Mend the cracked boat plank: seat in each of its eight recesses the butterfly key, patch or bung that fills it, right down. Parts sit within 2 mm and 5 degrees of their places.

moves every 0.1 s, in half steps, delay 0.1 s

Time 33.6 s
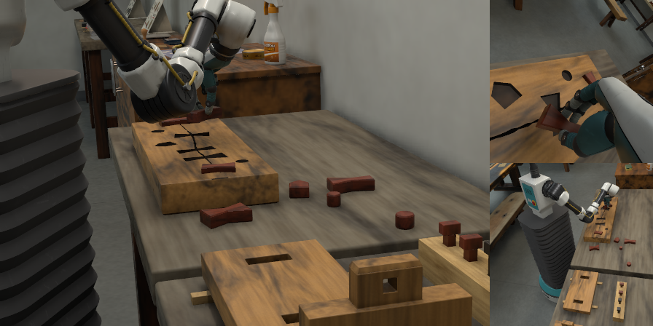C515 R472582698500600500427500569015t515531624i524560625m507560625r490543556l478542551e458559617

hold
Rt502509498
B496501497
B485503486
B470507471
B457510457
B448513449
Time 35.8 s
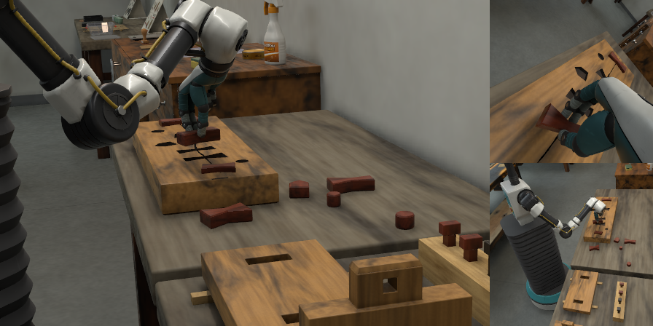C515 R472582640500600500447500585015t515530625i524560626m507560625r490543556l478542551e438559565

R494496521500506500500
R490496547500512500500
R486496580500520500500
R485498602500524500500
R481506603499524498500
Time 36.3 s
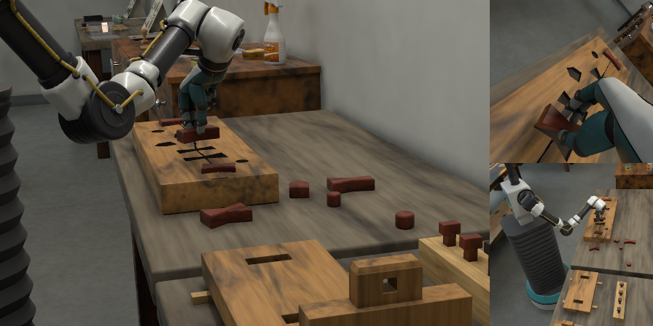C515 R471582646500600500452500588015t515530625i524560626m507560625r490543556l478542551e435558573

R482518586501522497500
R488530552501514497500
R494532521501508497500
R499522503
hold
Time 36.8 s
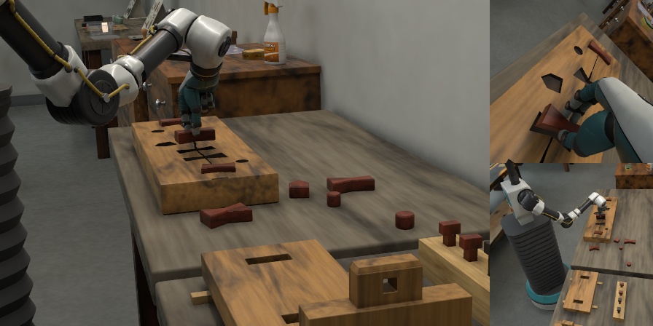C515 R468588666500600500468500595015t515531625i524560626m507560625r490543556l478542551e427555587

hold
hold
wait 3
R497494499
Rt501510497m499497499
hold
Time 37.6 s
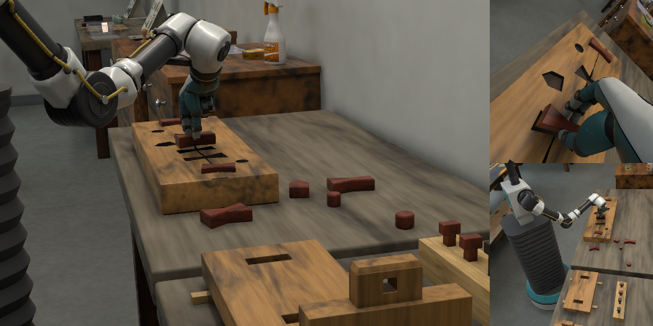C515 R468589666500600500468500595015t515531625i524560626m507560625r490543556l478542551e427555587

hold
R499502498496498501500
R499506496494496502500
R499504496
hold
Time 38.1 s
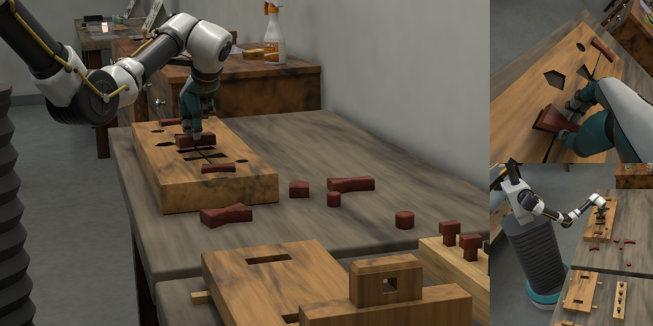C515 R468590666500600498467502594015t515531624i524560626m506560625r490543556l478542551e427554588

hold
hold
R496498499502500499500
R495500497504502499500
R497504497
R497506499
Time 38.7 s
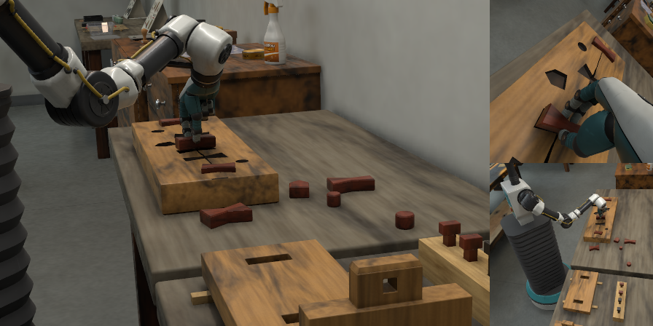C515 R468591666500600499467501594015t515531624i524560626m506560625r490543556l478542551e427555587

R498508501
R496510499
R496510499
R497508499
R497504499
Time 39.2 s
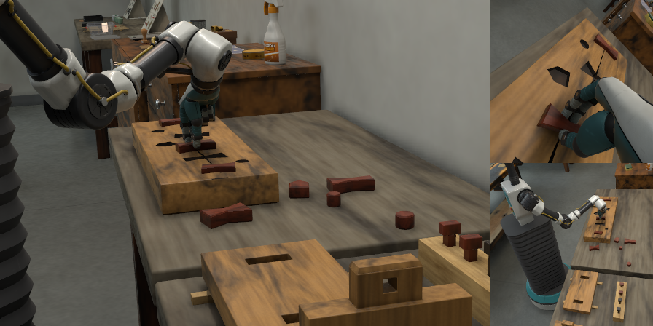C515 R468593666500600499467501594014t515531624i524560626m506560625r490543556l478542551e426556586

hold
hold
hold
Rt500505499i500497500m500498500
R497494499t501500500i500499500m500499500
Rt500498500i500502500m500502500
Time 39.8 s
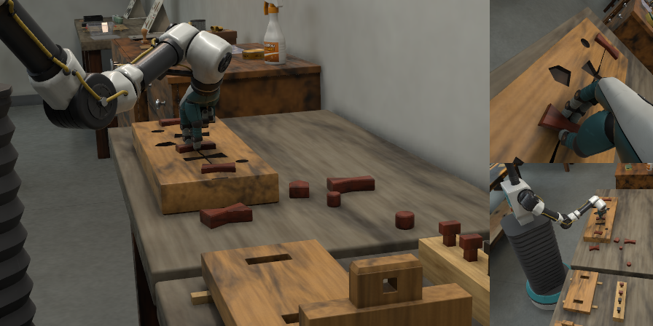C515 R468594666500600499467501594015t515531624i524561626m506561626r490543556l478542551e426556586

R497490499t500496500i500504500m500504500
R497474499t500490499i500512499m500512499r500499502l500499501
R504456494500502500500t500488500i500514500m500514500r501496503l501497503
R525446475500508500500t500492500m500510500r500499505l500499504
R548448453500514500500i499504500r500499504l501499503
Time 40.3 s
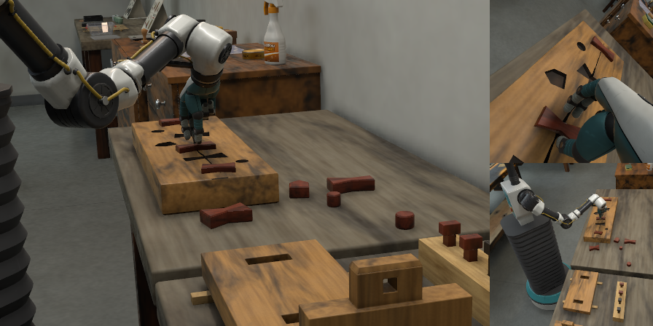C515 R469590665500600499468501595035t515521624i524571626m506571625r490541557l478541552e427556586

R567458436500520500500r500500506l500501504
R576474429500522500500r500499505l501499504
R579486421500524500500r500500504l501499504
R576494418500524500500r500500502
R576498418500524500500l500500501
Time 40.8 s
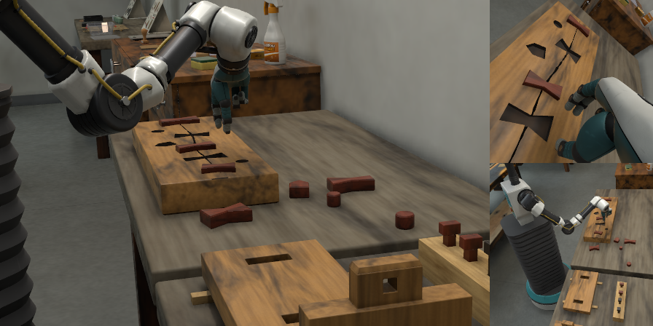C515 R485582650500600500484500599043t515518624i523575626m506576625r490540565l479539558e439556573

R576500424500524500500
R577500428500524500500
R576502429500524500500
R577500426500524500500
R577498426500526500500
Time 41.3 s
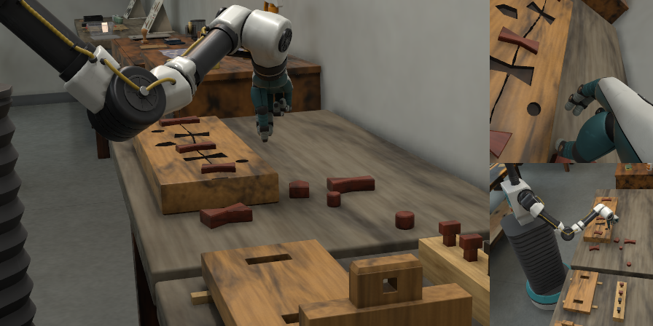C515 R507583629499600500507500600043t515518624i523575626m506576625r490540566l479539559e450553553

R577496428499526498500
R577500428499524498500
R576512429501522497500
R570526433502522499500
R556542446500518500500
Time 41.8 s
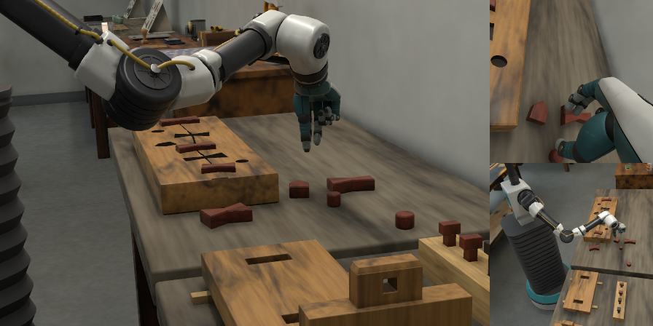C515 R527585610499600500528500596043t515518624i523575626m506576625r490540566l479539559e458545540

R541550463499512498500
R521548480499506498500
R506536492
R497518499
hold
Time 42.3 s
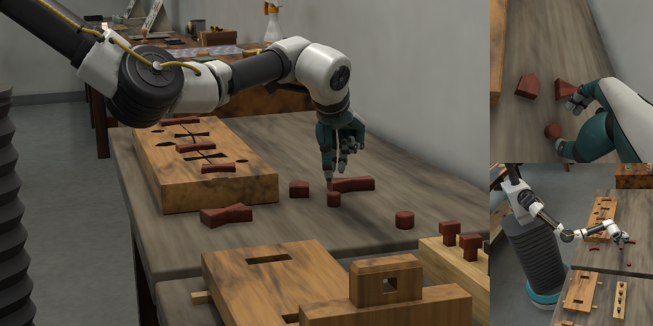C515 R535596603499600500535500594043t515518624i523575626m506576625r490540566l479539559e459544541

hold
R496496499
hold
R497502499
R500514500
R503526501
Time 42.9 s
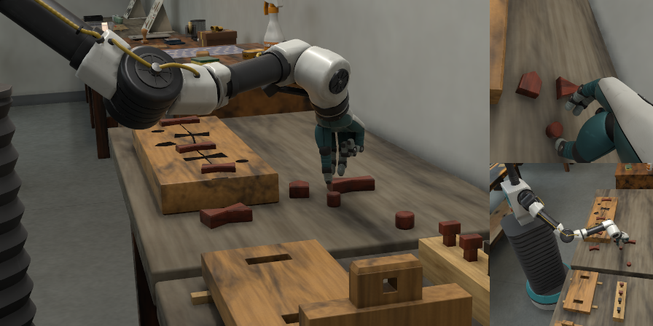C515 R535597603500600500535500594043t515518624i523575626m506576625r490540566l479539559e459545541

R502534499
R499534498
R497526499499500498500
R496516499
R496506499
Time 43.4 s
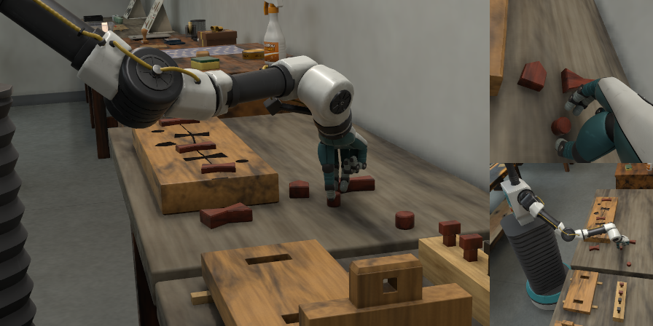C515 R536606603500600500535500594043t515518624i523575626m506576625r490540566l479539559e458545545

hold
hold
hold
Rt500505500i500495500m500495500
hold
Rt500505500i500494500m500495500
